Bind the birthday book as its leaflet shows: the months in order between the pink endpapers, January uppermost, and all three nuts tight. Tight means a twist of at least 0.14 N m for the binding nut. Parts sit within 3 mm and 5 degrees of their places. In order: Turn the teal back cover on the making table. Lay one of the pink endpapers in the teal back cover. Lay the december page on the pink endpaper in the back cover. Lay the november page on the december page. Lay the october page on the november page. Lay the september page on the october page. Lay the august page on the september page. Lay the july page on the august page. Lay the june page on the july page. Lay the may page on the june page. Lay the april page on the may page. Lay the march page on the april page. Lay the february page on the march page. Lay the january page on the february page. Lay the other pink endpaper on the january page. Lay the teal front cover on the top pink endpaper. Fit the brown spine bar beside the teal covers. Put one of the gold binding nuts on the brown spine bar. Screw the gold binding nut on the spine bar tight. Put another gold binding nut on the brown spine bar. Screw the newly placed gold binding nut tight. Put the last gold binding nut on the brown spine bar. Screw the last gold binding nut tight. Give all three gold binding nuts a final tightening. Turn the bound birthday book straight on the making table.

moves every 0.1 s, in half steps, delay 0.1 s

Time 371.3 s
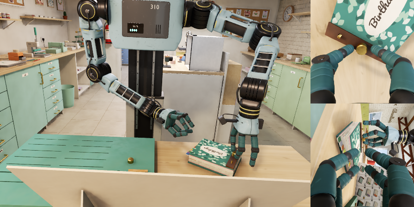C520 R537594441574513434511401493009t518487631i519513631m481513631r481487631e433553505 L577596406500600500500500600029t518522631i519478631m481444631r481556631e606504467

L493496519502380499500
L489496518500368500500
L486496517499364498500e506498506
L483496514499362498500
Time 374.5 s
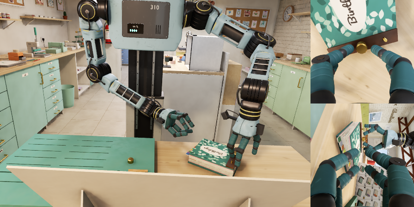C520 R537594441574513434511401493009t518487631i519513631m481513631r481487631e433553505 L576596403500600500575500566029t518522631i519478631m481444631r481556631e603513468

Lt500496500i500502500
hold
Lt500496500i500502500
Lt500496500i500503500
hold
Li500503500
Li500503500
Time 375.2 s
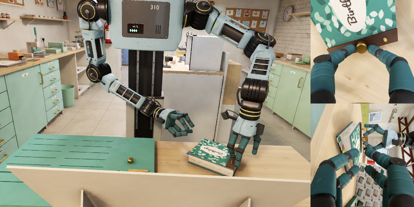C520 R537594441574513434511401493009t518487631i519513631m481513631r481487631e433553505 L576596403500600500576500566019t518516631i519481631m481444631r481556631e603513468

hold
Lt501498500i500503500
Li500503500
Lt501497499i500504499
Li500505499
Lt500497499
hold
L496498501500506500500t499497499
L496500501500520500500t498498499
L493500498500536500500
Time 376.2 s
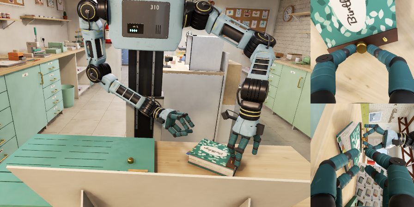C520 R537594441574513434511401493009t518487631i519513631m481513631r481487631e433553505 L576596403500600500577500564016t519515631i519482632m481444631r481556631e603513468

L491500497499552498500
L488498495499568498500
L486498496500584500500
L485498498500596500500
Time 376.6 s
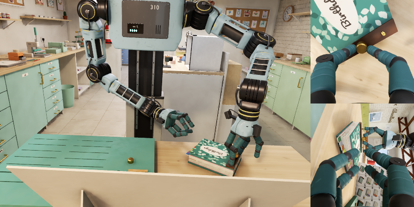C520 R537594441574513434511401493009t518487631i519513631m481513631r481487631e433553505 L575596402501600500593499538016t517515631i519483632m481444631r481556631e602513467

L483498499500600500500
L482498502498602501500
L482498503500602500500
L483498505500602500500
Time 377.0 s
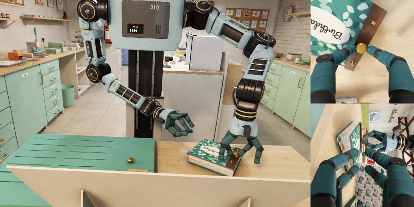C520 R537594441574513434511401493009t518487631i519513631m481513631r481487631e433553505 L572596401500600499598500482016t517515631i519483632m481444631r481556631e602513466

L483498507500602500500
L484498509500602500500
L487498512500602500500t502501501i500502499e505488496
L490498516500602500500i500503499
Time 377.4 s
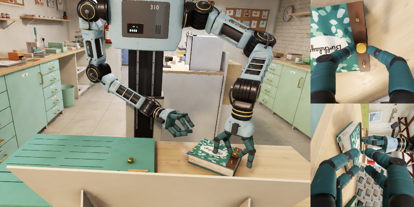C520 R537594441574513434511401493009t518487631i519513631m481513631r481487631e433553505 L570596402500600499572500430016t517515631i519482632m481444631r481556631e602512466

L493498517500602500500t502501501i500504499
L493498517500602500500
L493500517500604500500i500505499
L495500516500604500500t499499499
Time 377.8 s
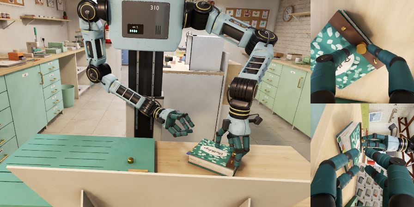C520 R537594441574513434511401493009t518487631i519513631m481513631r481487631e433554506 L569596404499600500521500402018t519516632i519482632m481444631r481556631e603510466

L497500516500602500500
L501498516500602500500
L503498516500602500500t499499499
L505498515500602500500t499498500
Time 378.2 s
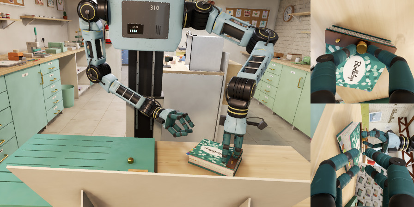C520 R537594441574513434511401493009t518487631i519513631m481513631r481487631e433554506 L568596406499600500470500405017t519516631i519483632m481444631r481556631e604509467

L507498515500602500500
L508498512500602500500t500498500
L510498512500602500500t501498500
L511498509500602500500
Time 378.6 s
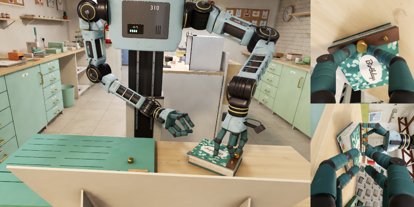C520 R537594441574513434511401493009t518487631i519513631m481513631r481487631e433554506 L569596409499600501422500437016t518515631i519483632m481444631r481556631e605508468

L515498508500602500500e505486503
L514500506500604500500
L513500502500604500500
L513500500500602500500
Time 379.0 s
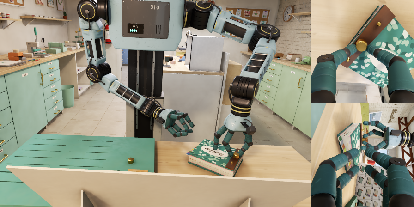C520 R537594441574513434511401493009t518487631i519513631m481513631r481487631e433553505 L572596410500600501400500491015t519515632i519483632m481444631r481556631e606506469

L512500498500602500500t500501500i500500499
L513500496500602500500
L513498496500602500500i500499500
L512498492500602500500i500500499
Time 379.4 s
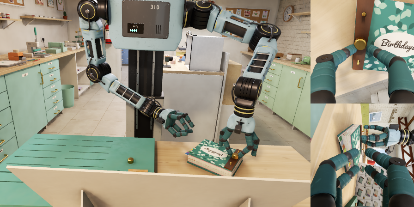C520 R537594441574513434511401493009t518487631i519513631m481513631r481487631e433553505 L574596410500600501412500548015t519515631i519483632m481444631r481556631e606505469

L510498491500602500500i500502499
L507498487500604500500i500504499
L504498486500604500500
L503498489500598500500
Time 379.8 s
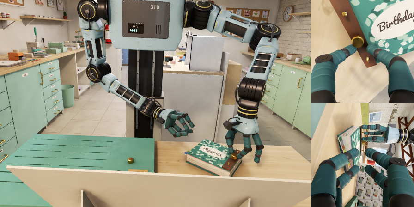C520 R537594441574513434511401493009t518487631i519513631m481513631r481487631e433553505 L577596408501600501460499592016t519515631i519483631m481444631r481556631e606505468

L501498489500588500500i500505499
L500498492500574500500
L498498494500560500500
L497498497500542500500
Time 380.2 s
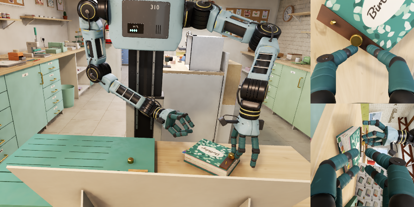C520 R537594441574513434511401493009t518487631i519513631m481513631r481487631e433553505 L577596406501600501504499600014t519515631i519485631m481444631r481556631e605505467

hold
Li500501499
Li500500499
Li500499500
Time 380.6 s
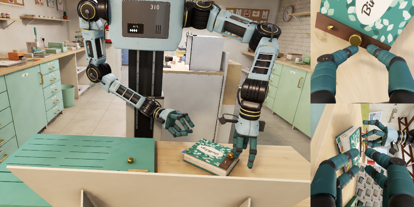C520 R537594441574513434511401493009t518487631i519513631m481513631r481487631e433553505 L577596405501600501522499597014t519515631i519485631m481444631r481556631e605505466

Li500499500
Li500499500
Re496504487 Li500499500
Re487506471 Le501494496
Re481506453 Li500500501
Re480504441 Li500501501
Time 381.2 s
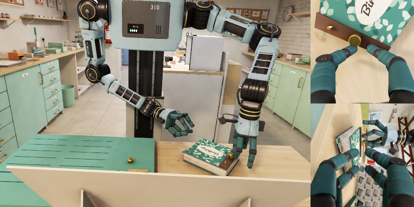C520 R537594441574513434511401493009t518487631i519513631m481513631r481487631e432554504 L577596405501600501522499597015t519515631i519484631m481444631r481556631e605505466

Rt500502500i500498500m500497500r500503500e482500434 Li500502501
R497500499503500501500t500504500i500495500m500495500r500505500e486500450 Li500503500
R499500496506500506500t500504500m500495500r500505500 L499496503i500503499
R501498491510498512500t500505500i500495500m500495500r500505500 L499492503i500502498
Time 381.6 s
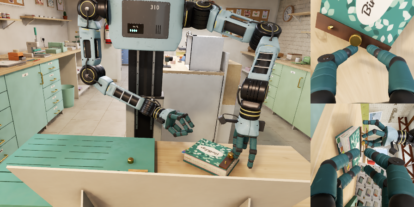C520 R537594441573513433511401492004t518490631i519510631m481510631r481490631e429554494 L577596405501600501522499598014t519515631i519485632m481444631r481556631e605504465

R502496487513498515500t500505500i500495500m500495500r500505500 L499490503i500501498
R503494482517496520500t500504500e520498550 L499486503i500499498
R503492476519498521500t500504498i500492496m500492496r500508496 L499484503
R504488474520496523500t500513493i500480489m500479489r500521489 L498482501i500499499
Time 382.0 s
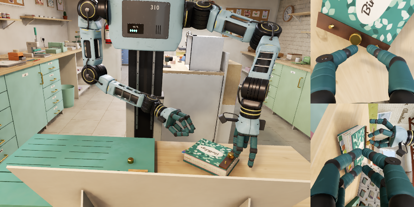C520 R538594439573524435519403486000t518493631i519507632m481507632r481493632e429554498 L578595405501600501522499598014t519515631i519485630m481444631r481556631e605503466

R508488472520496525500t500520488i500469479m500469479r500531479 L498484501i500499501
R508492472523494528500t500523486i500466476m500465475r500535475 L498484501i500500501
R509498474526494530500m500466475r500534475 L496486499
R508496479526494530500i500467476 L494488500
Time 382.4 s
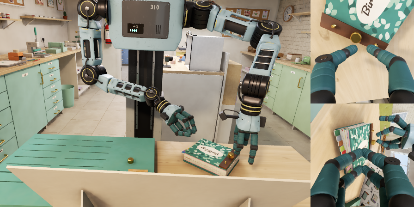C520 R539592433568543441534410474000t518495630i519505631m481505631r481495631e430554493 L577592405501600501522499597015t519515631i519484631m481444631r481556631e606502466

R508494479525494528500 L489492499
R507494477525494528500 L487496498
R507494475525496528500 L484498497
R506494473523496528500 L484500497
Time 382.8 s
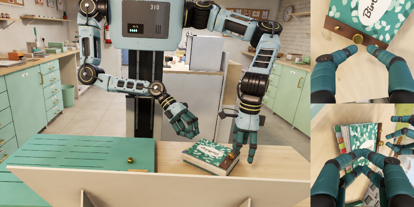C520 R540592429562561450549421463000t518495630i519505631m481505631r481495631e432551479 L576591405501600501522499597014t519515631i519484631m481444631r481556631e606502466

R509494474523496526500 L487500498
R515498474519496521500 L489498497
R520504477513498515500 L489498499
R523508478509498510500 L491498499
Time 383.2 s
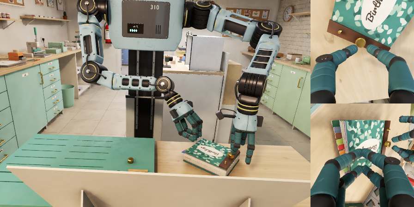C520 R542592425553574459560433456000t518495630i519505631m481505631r481495631e438548470 L574592404501600501522499598014t519515631i519484631m481444631r481556631e605503465

R519510481 L491498499
R513508490 L494498500
R507504496500500500500
hold
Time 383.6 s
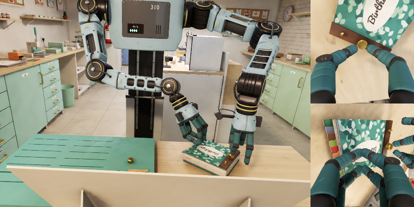C520 R546594422551577462562437454000t518495630i519505631m481505631r481495631e444545467 L573592403501600501522499597014t519515631i519484631m481444631r481556631e604503464

R498500501
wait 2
Lt500508500i500493501
hold
Li500494500
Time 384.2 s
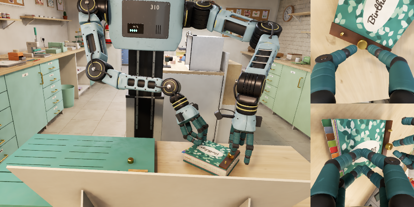C520 R546594422551577462562437454000t518495630i519505631m481505631r481495631e445545467 L573592403501600501522499597021t519519632i519482631m481444631r481556631e604503464

hold
hold
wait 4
L497498505500484500500
R499500503e500498492 L499498509500464500500
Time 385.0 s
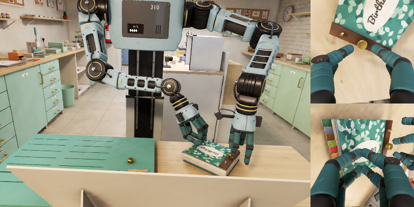C520 R546594422551577462562437454000t518495630i519505631m481505631r481495631e445545467 L573592403501600501522499598029t519523631i519478631m481444631r481556631e604503464

R497502503 L500498513500438500500
L498500515499418498500
R496502501 L495500518499396498500
R498504501 L491500519499378498500
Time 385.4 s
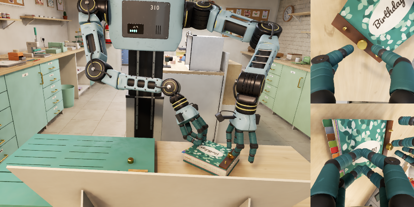C520 R546595422551577462562437454000t518495630i519505631m481505631r481495631e445545466 L573592405501600501486499599029t519523631i519478631m481444631r481556631e605503465

R498504501 L487500519498368501500
R499504503 L484500517500362500500
R499504503 L481498514500362500500
R499504503 L479500513500362500500
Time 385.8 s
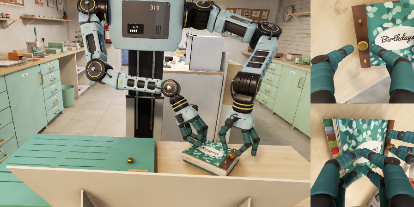C520 R546596422551577462562437454000t518495630i519505631m481505631r481495631e445545466 L571592407500600501422500563029t519523631i519478631m481444631r481556631e606504467

R499504503 L477500507500362500500e497504497
L478502503500362500500
R499504503 L477502499500360500500
L477502494500360500500
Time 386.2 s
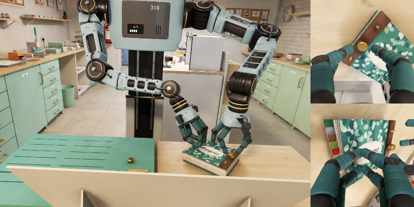C520 R546596422551577462562436454000t518495630i519505631m481505631r481495631e445545466 L568592408499600501401499489029t519523631i519478631m481444631r481556631e606505467

R496504501 L481502491500362500500
L482500489499362498500
R496504501 L486502488499362498500
L488502483499360498500
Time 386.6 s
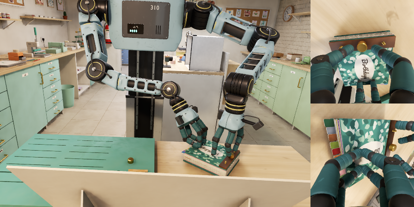C520 R546597422551577462562436454000t518495630i519505631m481505631r481495631e445545466 L565593406499600501438500421029t519523631i519478631m481444631r481556631e604508466

L492504482500360500500
L496502480500362500500
L500502481500362500500e488510489
L505504484499362498500
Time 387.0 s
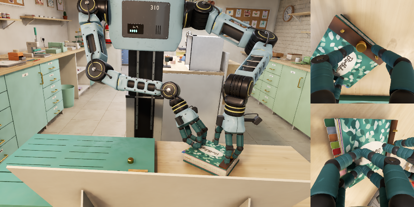C520 R546598422551577462562437454000t518495630i519505631m481505631r481495631e445545466 L564594403499600500513500401029t519523631i519478631m481444631r481556631e602511464

L508504485499362498500
L510504486499362498500
L515504489498362501500
L518504492498360501500
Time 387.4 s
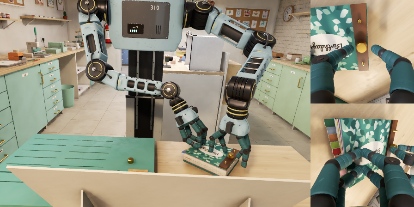C520 R546598422551577462562437454000t518495630i519505631m481505631r481495631e445545466 L566594400500600500580500440029t519523631i519478631m481444631r481556631e600512463

L520504498500360500500
L519504500500364500500
L516504503500376500500
L513504507499390498500
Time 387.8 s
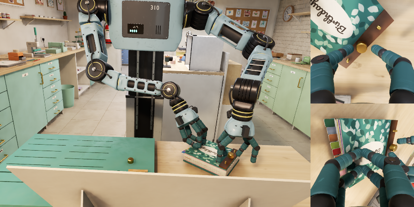C520 R546598422551577462562437454000t518495630i519505631m481505631r481495631e445545466 L569595399500600499600500506029t519523631i519478631m481444631r481556631e600514464

L511502507499410498500
L509500508500430500500e503498503
L504500507500456500500
hold
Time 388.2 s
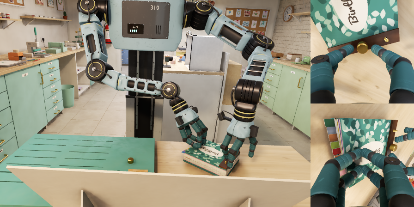C520 R546598422551577462562437454000t518495630i519505631m481505631r481495631e445545466 L572596400501600500579500561029t519523631i519478631m481444631r481556631e600515466

hold
hold
hold
R501500502
R501502502
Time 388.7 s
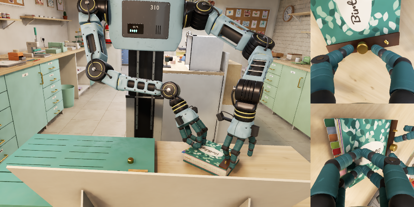C520 R546598422551577462562437454000t518495630i519505631m481505631r481495631e445545466 L572596401501600500575500566029t519523631i519478631m481444631r481556631e601515466

hold
hold
R499502503
Re499494490
R497504503
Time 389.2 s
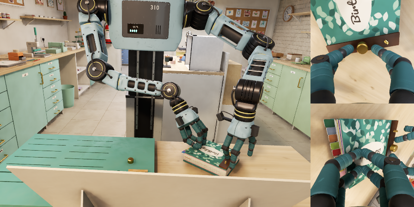C520 R546598422551577462562436454000t518495630i519505631m481505631r481495631e445545466 L572596401501600500575500566029t519523631i519478631m481444631r481556631e601515466

hold
hold
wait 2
Lt500494500i500506500
hold
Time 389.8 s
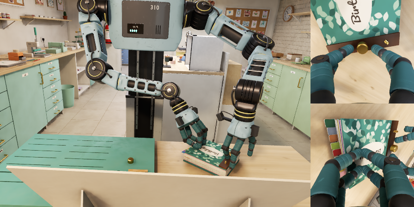C520 R546598422551577462562436454000t518495630i519505631m481505631r481496631e445545465 L572596401501600500576500566029t519523631i519478631m481444631r481556631e601515466

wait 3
Lt500499499
Lt500498499
hold
Lt500498499
hold
hold
Lt499498500i500502501
hold
L496498501t499498501
Lt500499501i500502499
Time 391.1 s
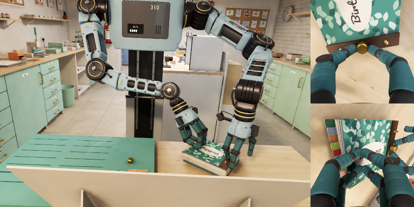C520 R546598422551577462562436454000t518495630i519505631m481505631r481496631e445545465 L572596401501600500576500566017t518516631i519483632m481444631r481556631e601515466

hold
R498504501 Lt502499500i500502498
Lt502499498i500501498
Lt502498497i500500498
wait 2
L498498501500512500500t498500501i500500501
L496498499500524500500t496500502i500502502
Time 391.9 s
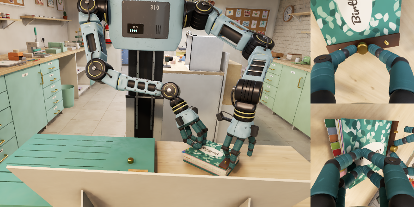C520 R546598422551577462562436454000t518495630i519505631m481505631r481496631e445545465 L572596401501600500576500566017t520517630i519483630m481444631r481556631e601515466

L493498498500540500500t494500503i500505501
L491498499500552500500i500505501
L489498497500568500500t498499501
L487498498500578500500t502499499
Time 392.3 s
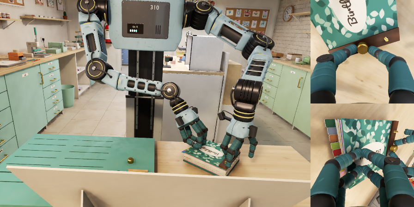C520 R546598422551577462562436454000t518495630i519505631m481505631r481496631e445545465 L571596400501600500587500550017t515517633i519484632m481444631r481556631e600515465

L485498498500586500500t504500498i500502498
L485498500500588500500t505500497i500499498
L484498503500588500500t505499496i500496498
L484498503500588500500t504499496i500495498
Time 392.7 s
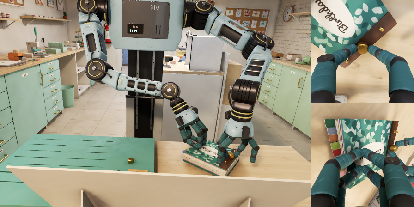C520 R546598422551577462562436454000t518495630i519505631m481505631r481496631e445545465 L569596399500600499599500512017t517517632i519484632m481444631r481556631e600514464

L485498505500588500500t502499498i500497499
L485498507500590500500t499499501i500501500
L486500509500590500500t496499504i500503501
L488498508500590500500t494496504
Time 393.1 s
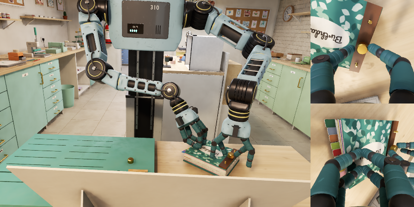C520 R546598422551577462562436454000t518495630i519505631m481505631r481496631e445545465 L567596400500600499590500456020t522517629i519480630m481444631r481556631e600514463

L488498510500588500500t493496503
L489498512500588500500t493497501
L492500513500588500500t497499499i500503500
L494500514500588500500t503502497i500504500
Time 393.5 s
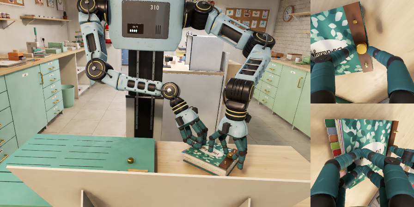C520 R546598422551577462562436454000t518495630i519505631m481505631r481496631e445545465 L565596401500600500557500418017t514515633i519482631m481444631r481556631e600513463

L497500516500588500500t507508497i500505499e506486500
L498498515500588500500t506508497i500505499
L500498513500580500500t505504498i500505498
L499500511500572500500t501498500i500504498
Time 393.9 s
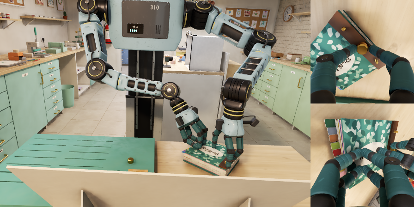C520 R546598422551577462562436454000t518495630i519505631m481505631r481496631e445544465 L564596403499600500509500400021t519521630i519484632m481444631r481556631e601511464

L499500509500558500500t499495501i500504497
L500498506500544500500t498496502i500503498
L501498504500528500500i500502498
Li500502499
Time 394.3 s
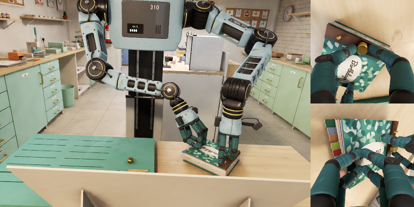C520 R546598422551577462562436454000t518495630i519505631m481505631r481496631e445544465 L564596405499600500473500404018t519518631i519484630m481444631r481556631e602510464

Li500502500
Li500502501
hold
Li500503501
L499498503500506500500
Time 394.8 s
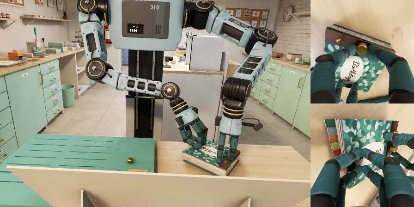C520 R546598422551577462562436454000t518495630i519505631m481505631r481496631e445544465 L564596405499600500467500406018t519517631i519483631m481444631r481556631e602510464

L499498504500518500500
L502498506500534500500i500503499
L502498508500548500500i500502498
L505498511500564500500i500500498
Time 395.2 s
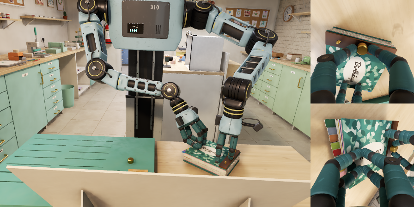C520 R546598422551577462562436454000t518495630i519505631m481505631r481496631e445544465 L564596406499600500456500410017t519517631i519484632m481444631r481556631e602510464

L506498513498578501500i500498498
L508500512498588501500
L510500513500592500500t500499499
L510500513500594500500i500501500
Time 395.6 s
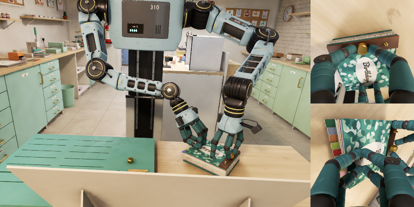C520 R546598422551577462562436454000t518495630i519505631m481505631r481496631e445544465 L566596407499600500422499437019t519517631i519482630m481444631r481556631e603508466

L511500509500596500500t500498499i500501501
L514500506500596500500t500497499
L515500502500596500500t500497499
L515498500500594500500
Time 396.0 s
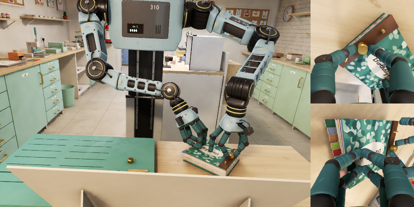C520 R546598422551577462562436454000t518495630i519505631m481505631r481496631e445544465 L568596409499600501401499488018t519517631i519483631m481444631r481556631e605507467

L515498500500594500500t500497500
L514498498500594500500
L513498496500596500500t500497501
L512498492499596498500t500497500e499490490
